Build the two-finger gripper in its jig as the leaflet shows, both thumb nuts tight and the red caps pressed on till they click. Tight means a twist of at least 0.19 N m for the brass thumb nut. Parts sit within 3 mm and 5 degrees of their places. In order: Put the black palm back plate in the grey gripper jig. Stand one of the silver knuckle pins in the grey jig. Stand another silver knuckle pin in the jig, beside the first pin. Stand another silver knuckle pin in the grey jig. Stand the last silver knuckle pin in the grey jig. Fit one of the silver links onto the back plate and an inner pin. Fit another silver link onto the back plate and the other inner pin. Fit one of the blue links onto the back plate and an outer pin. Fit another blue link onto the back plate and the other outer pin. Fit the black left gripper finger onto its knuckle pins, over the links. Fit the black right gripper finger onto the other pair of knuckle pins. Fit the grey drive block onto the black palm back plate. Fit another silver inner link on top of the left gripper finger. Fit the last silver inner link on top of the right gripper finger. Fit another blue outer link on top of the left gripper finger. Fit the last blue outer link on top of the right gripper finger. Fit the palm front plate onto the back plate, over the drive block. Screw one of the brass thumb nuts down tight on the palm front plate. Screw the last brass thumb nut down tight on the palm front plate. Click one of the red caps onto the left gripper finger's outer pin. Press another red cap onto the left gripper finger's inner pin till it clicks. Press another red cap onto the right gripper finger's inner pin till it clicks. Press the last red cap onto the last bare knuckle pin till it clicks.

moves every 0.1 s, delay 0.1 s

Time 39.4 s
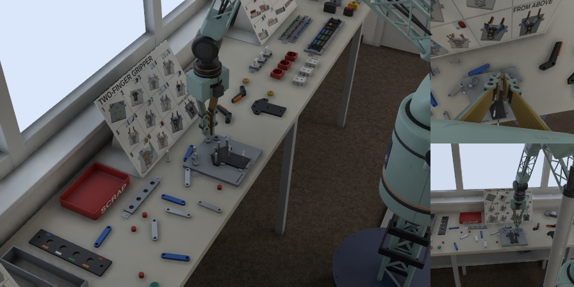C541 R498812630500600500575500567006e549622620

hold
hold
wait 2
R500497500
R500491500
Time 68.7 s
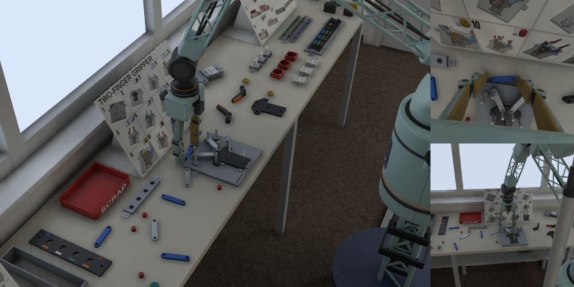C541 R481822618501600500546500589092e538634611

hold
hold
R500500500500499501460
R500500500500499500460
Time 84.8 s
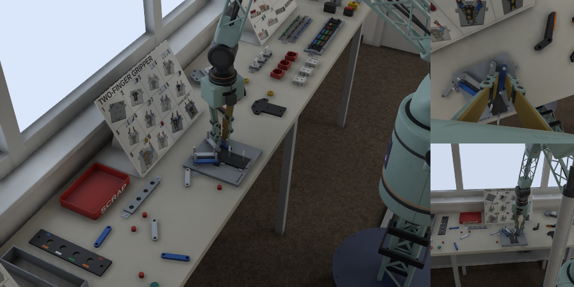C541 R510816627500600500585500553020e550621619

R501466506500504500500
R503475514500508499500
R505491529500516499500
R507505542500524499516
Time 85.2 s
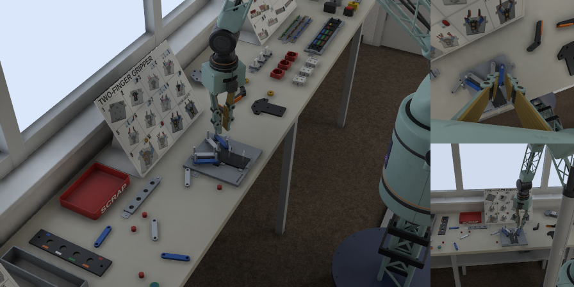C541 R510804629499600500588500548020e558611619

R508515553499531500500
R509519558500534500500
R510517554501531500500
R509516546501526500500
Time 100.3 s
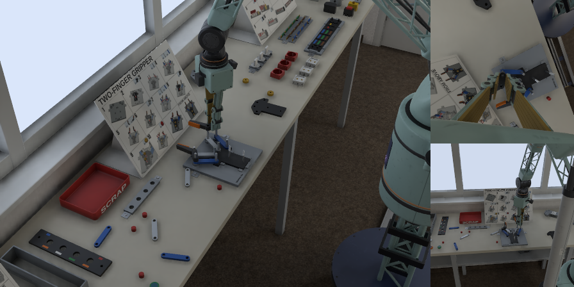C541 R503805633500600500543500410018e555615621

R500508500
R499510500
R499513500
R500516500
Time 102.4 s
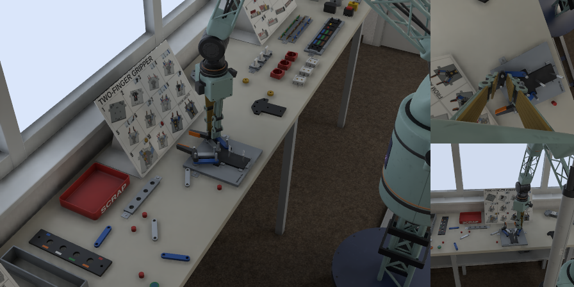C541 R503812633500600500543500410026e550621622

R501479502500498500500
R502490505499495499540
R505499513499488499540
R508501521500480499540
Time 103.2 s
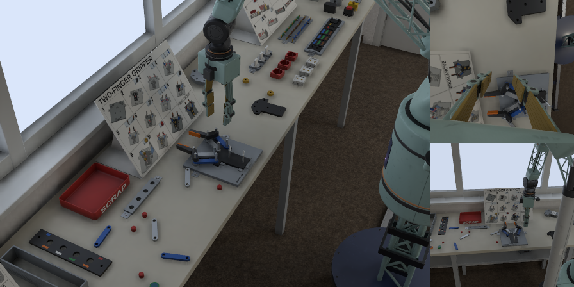C541 R508806647500600499579500438066e557615630

R509502541501464500500
R508502540501464500500
R506503541501464500500
R505503541501464500500
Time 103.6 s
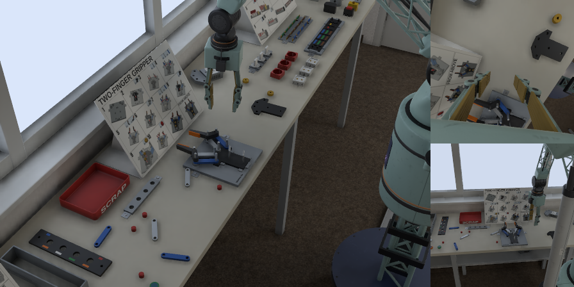C541 R512807663500600499599500486074e561616642

R504503541501465500500
R502502541502465500500
R500502541502464500500
R497503542501463500500
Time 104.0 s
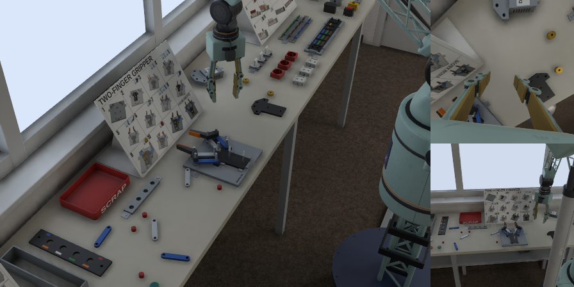C541 R513808680500600499593501536074e563619653

R496503543501463500500
R494503543501463500500
R493503543502463501500
R490503542502463501500
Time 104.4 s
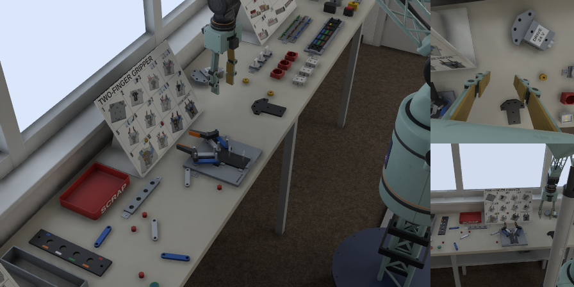C541 R511809698501600498561501579074e565624663

R489502541502462501500
R487503541502462501500
R486503541501463501500
R484503540501463501500
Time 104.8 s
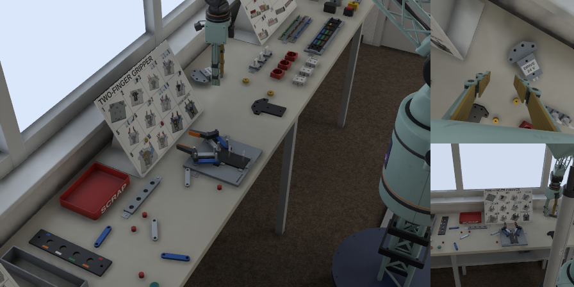C541 R507810715500600499511501599074e565631672

R483503538502465501500
R484503534502468501500
R486502527502474501500
R490502519501482501500
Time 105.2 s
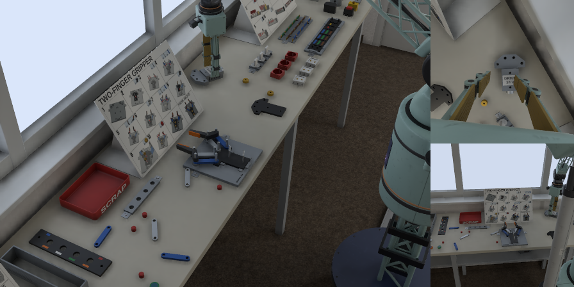C541 R501811730501600498463502593074e564639680

R494501510502490501500
R498500504502496501500
R499500501
R500500500501500501500
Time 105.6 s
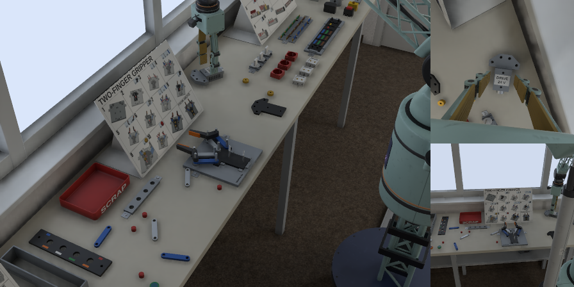C541 R499811734501600499450501587074e563643683

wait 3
R500500500
hold
hold
R500504500
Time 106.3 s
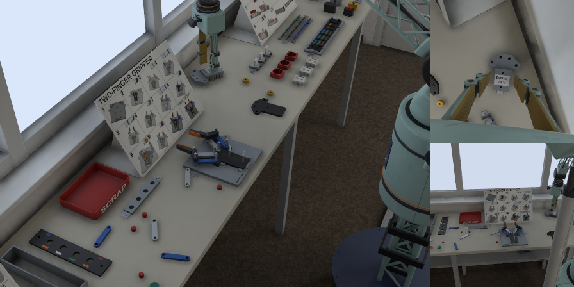C541 R499811734500600500451500587074e563642682

R500509501
R500517501
R500521500
R500519500
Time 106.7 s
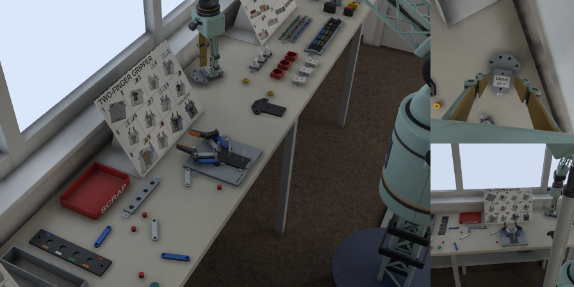C541 R499816734500600500451500587074e562645683

R500511500
R500504500
hold
hold
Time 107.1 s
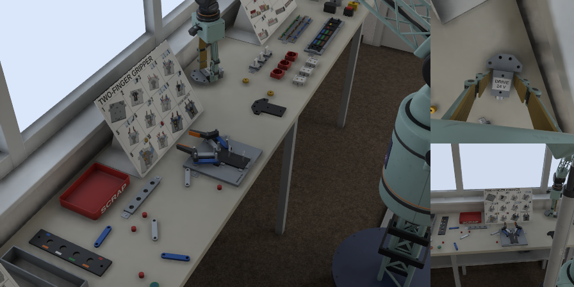C541 R499820734500600500451500587074e561648684

R500500500500500500460
R500500500500500500460
R500500500500500500460
hold
R500500500500500500460
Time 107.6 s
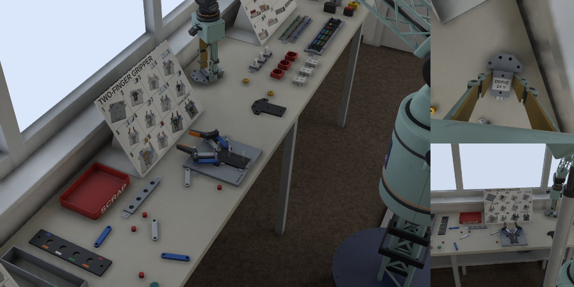C541 R499820734500600500451500587057e561648684

R500500500500500500490
R500500500500500500490
R500500500500500500490
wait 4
R500495500
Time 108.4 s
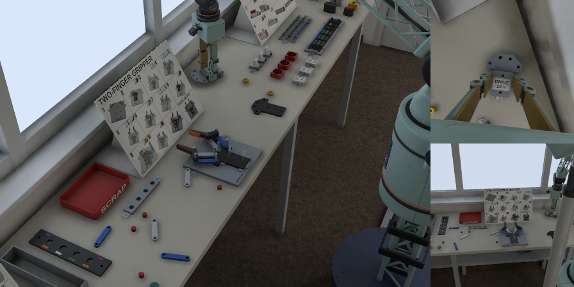C541 R499820734500600500451500587055e561648684

R500488499
R503477495500501500500
R507471487500503500500
R515474473500507500500
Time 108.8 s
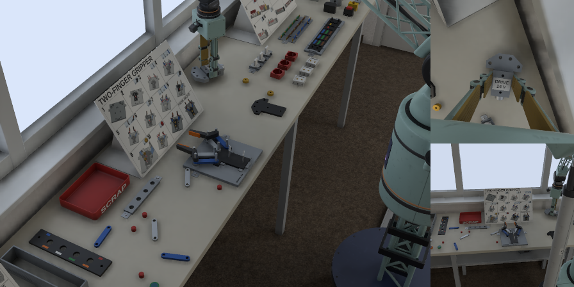C541 R499814733500600500451500587055e562645683

R522484459499510499500
R527491446499513499500
R528493439499514498500
R527492434498515498500
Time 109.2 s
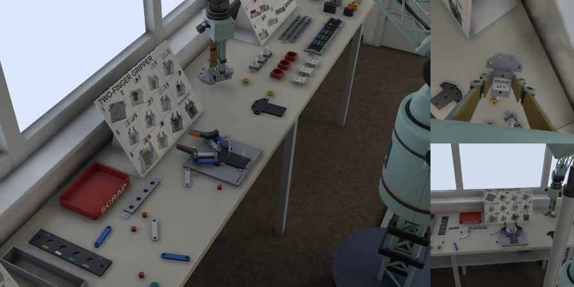C541 R508808715498600502466498594055e566631674

R525493433498515498500
R522493432497515498500
R519493431497515498500
R515493430497515498500
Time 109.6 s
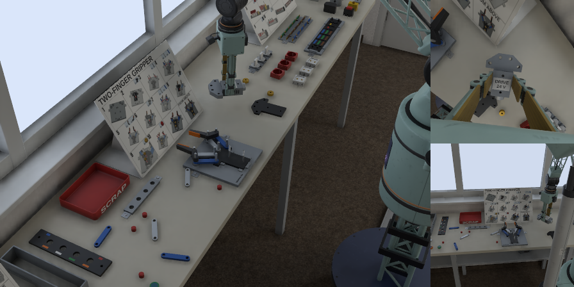C541 R518806687498600502487498599055e567618659

R513494429498515498500
R510494429498515498500
R507493429498515499500
R503493428497515499500
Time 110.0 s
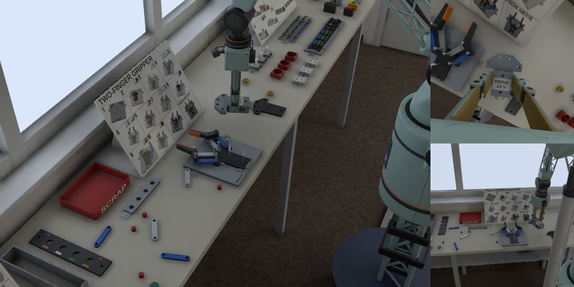C541 R522804658499600502509498600055e566611641

R501493428497516499500
R497494429497515499500
R494494430498515499500
R492494435498514499500
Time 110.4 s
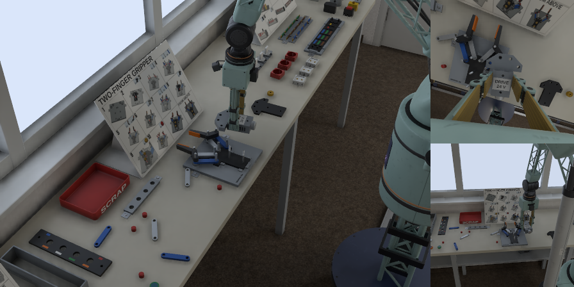C541 R522801629499600502531499595055e564606621

R492495443498512499500
R493496458497508500500
R494498472497505500500
R497498487497503500500
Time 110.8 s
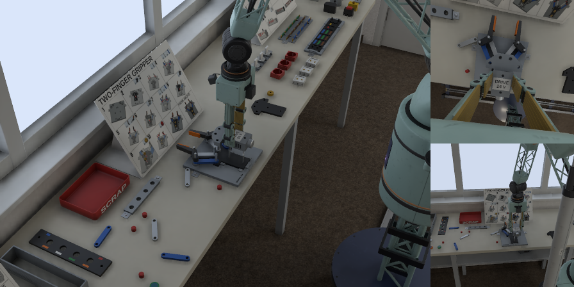C541 R519800608500600502545498589055e562605604

R498499495
hold
hold
hold
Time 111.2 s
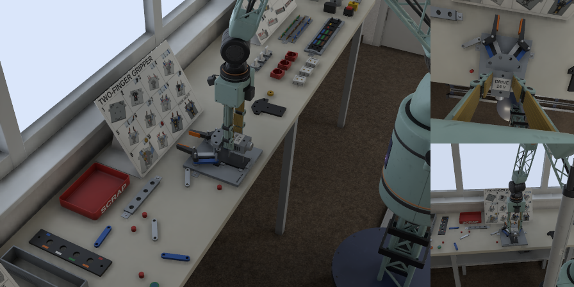C541 R519799606501600500547500588055e562605603

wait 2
R499501500
R499503500
R499504500
R500505500
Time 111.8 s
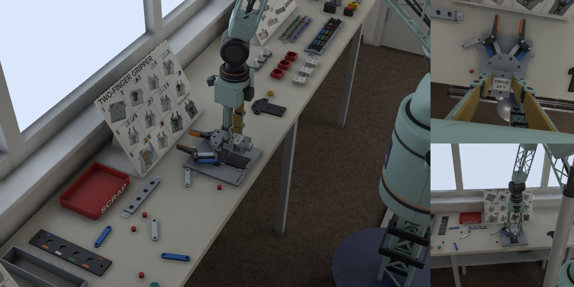C541 R518800606501600500547500588055e561606603

R500507500
R500511500
R499515500
R500517500500500501500
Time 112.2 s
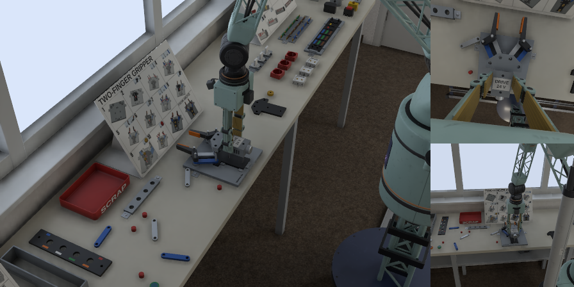C541 R518804606501600500547500588055e559609603

R500518500
R500518500
R499517500
R499511500
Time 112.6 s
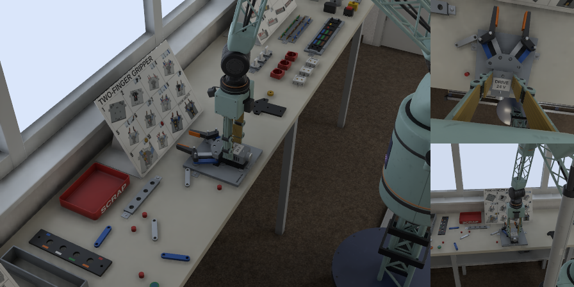C541 R518812606500600500547500588055e553614603

R499506500
hold
hold
R500501500501499501510
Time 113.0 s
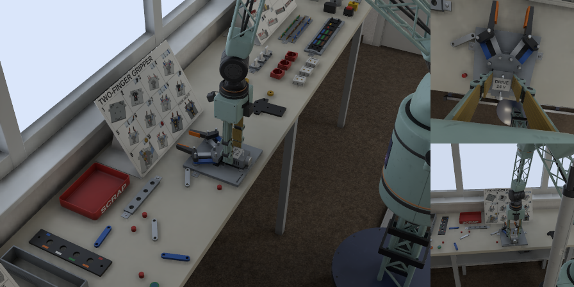C541 R518815606501600499547500588055e551617604

hold
hold
R500500500500500500500
hold
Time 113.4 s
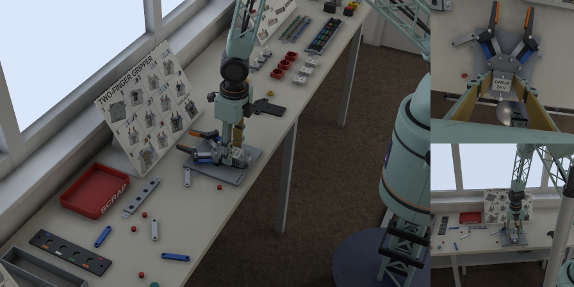C541 R518815606500600500547500588066e551617603

hold
R500497500
R500492500
R500483500
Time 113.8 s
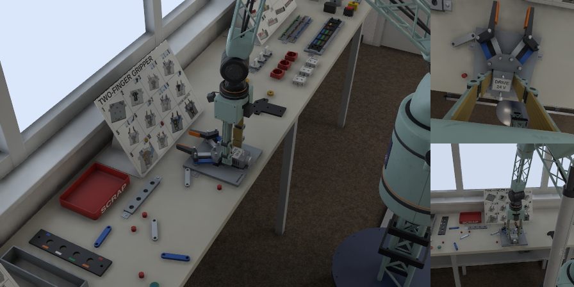C541 R518815606500600500547500588066e551617604

R500472500
R498469497500501500500
R493474490500504500500
R484487479500508499468
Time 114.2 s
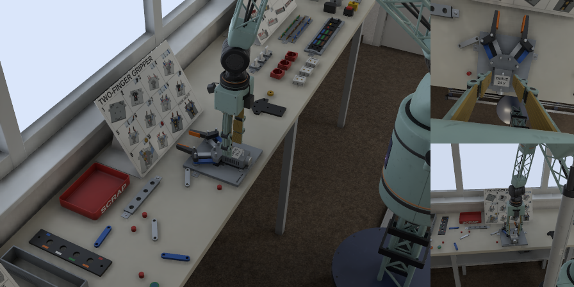C541 R518805606499600500547501588066e558609603

R474499467500512499500
R466507456500516499500
R460510449500518500500
R458509447500519501500
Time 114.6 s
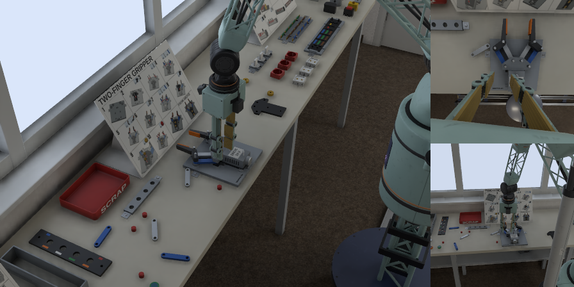C541 R508803593501600500561499579043e556611593

R457510446499520501500
R457510445498520502500
R457510445498520502500
R458510445499520502500
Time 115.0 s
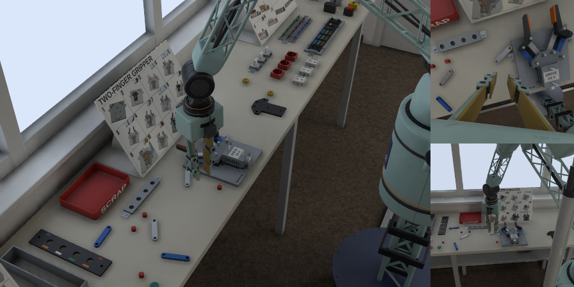C541 R491807572502600501581498559034e549620578

R458510445499520502500
R458510445498519503500
R458510447498519503500
R462510453498517502500
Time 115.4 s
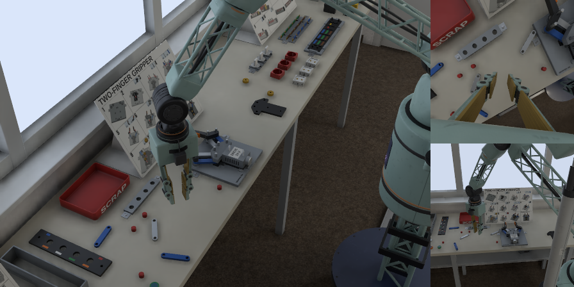C541 R473810549502600502594498534034e542632564

R468510460498515502500
R477508471498511503500
R486507482498506503500
R494505493
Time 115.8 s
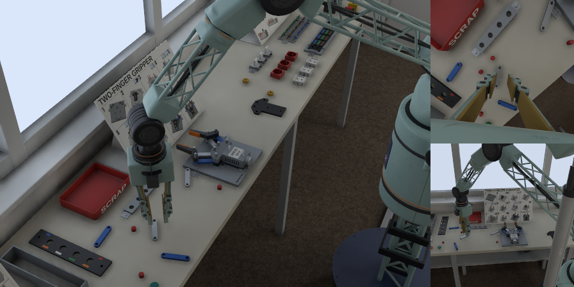C541 R460814533502600501599498512034e537644555

hold
R500500500499500502500
hold
hold
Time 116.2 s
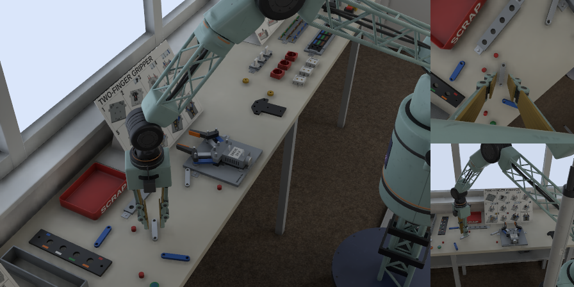C541 R458815531500600500599500510034e537646554

hold
hold
hold
R499504501
R499507502
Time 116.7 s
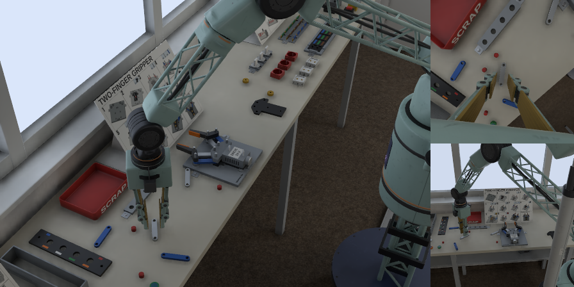C541 R458815531499600500599501510034e537645554

R499514502
R500516501
R500515500
R500510500500500500500
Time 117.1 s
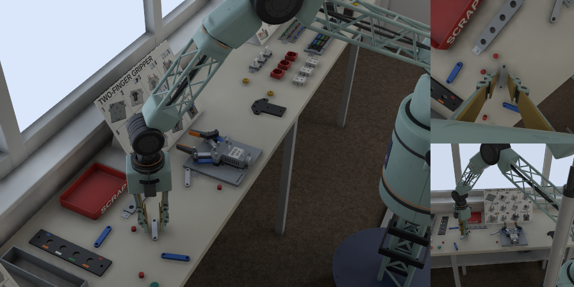C541 R458821532500600500599500510034e535648554

hold
hold
R500500500500500500466
R500500500
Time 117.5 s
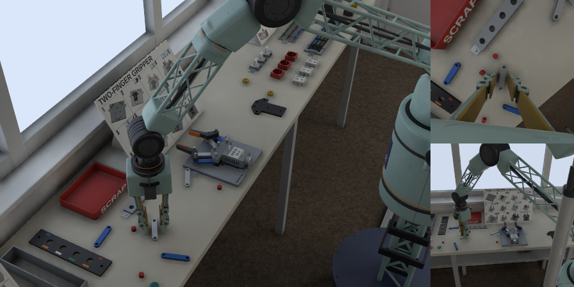C541 R458822531500600500599500510034e534650554

hold
hold
hold
hold
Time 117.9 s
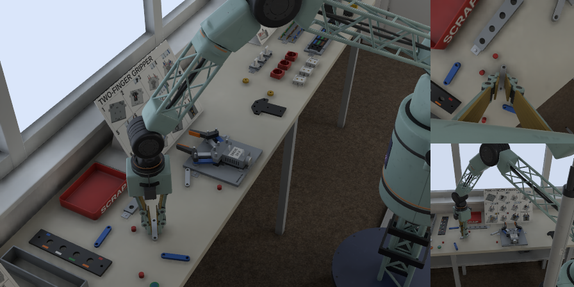C541 R458822532500600500599500510015e534650554

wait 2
R500494500
R500487501
R502478503500498500500
R504476509500495500500
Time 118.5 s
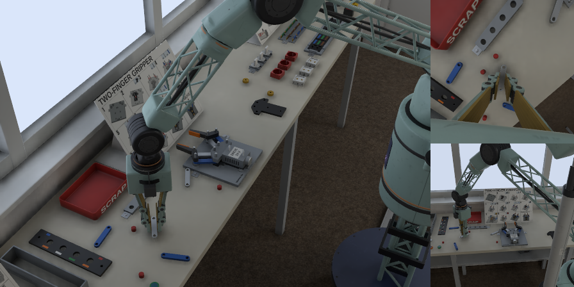C541 R458819532500600500599500511015e535648554

R510481522500488499500
R516488536500481499500
R523493550500473499500
R528492559500468499500
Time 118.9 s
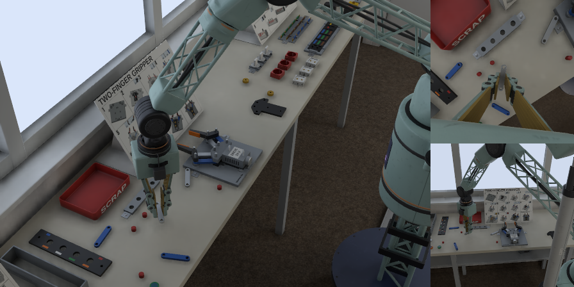C541 R463812542499600500595501531015e539640559

R529491562501467499500
R529492563501467498500
R528492562502467498500
R528492562502467498500
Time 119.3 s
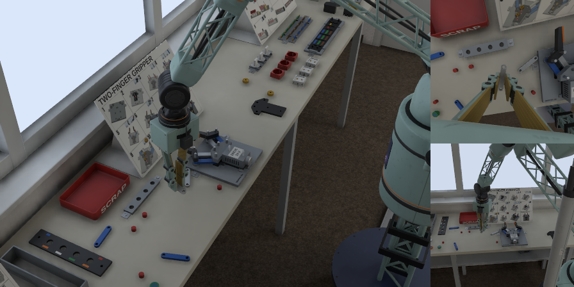C541 R475809568498600498570502571015e543628575

R528492561502467498500
R528492561502467498500
R527494559502468498500
R525495555502470499500
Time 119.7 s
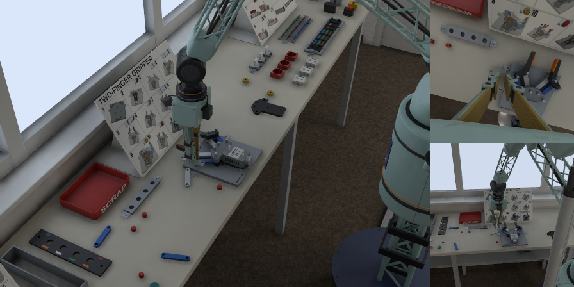C541 R487806592499600498529502596015e548620592

R520497544502476499500
R514500531502483499500
R507502516502491498500
R503502506
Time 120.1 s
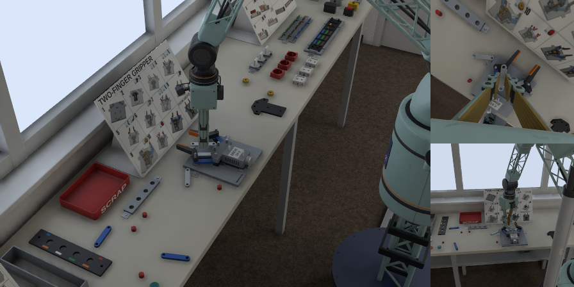C541 R495805609499600499498501600015e552616604

R500501501501499499500
hold
hold
hold
hold
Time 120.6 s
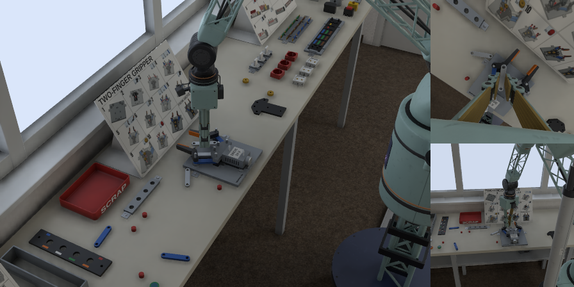C541 R495805610500600500497500600015e551617605

R500502500
R500504501500501500500
R500505501
R500506500
R500507500
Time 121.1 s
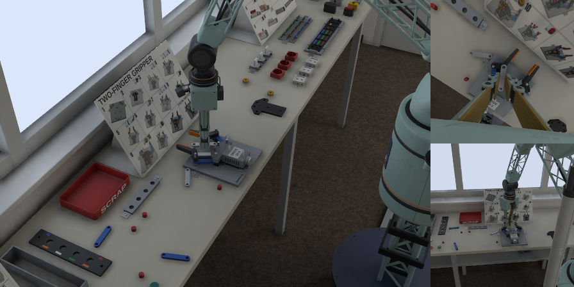C541 R495806610500600500497500600015e550618605

R500509500
R500510500
R500510500
R500506500
